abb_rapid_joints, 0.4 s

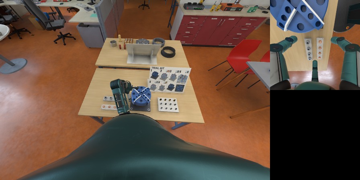R joints -12 14 108 -31 -95 -137, 483 30 244, 1 0 -100, -76 66 0, 106, tips 0 -65 153, 51 30 153, -51 30 153. Torso joints 812. Camera 98 -6 933, 52 -5 -85, -9 -100 0
MoveAbsJ [-12.4,14.0,108.2,-31.3,-94.6,-137.1], vmax, fine, tool0;
g_MoveTo 105.8;
Set_thumb [0.0,-64.8,152.9];
Set_index [51.5,29.7,152.8];
Set_middle [-51.5,29.7,152.8];
Set_torso [812.3];

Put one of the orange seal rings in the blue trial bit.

MoveAbsJ [-24.3,12.1,98.8,-36.6,-92.9,-119.7], vmax, fine, tool0;
g_MoveTo 74.2;
Set_thumb [0.0,-51.3,152.9];
Set_index [35.5,20.3,152.8];
Set_middle [-35.5,20.2,152.9];
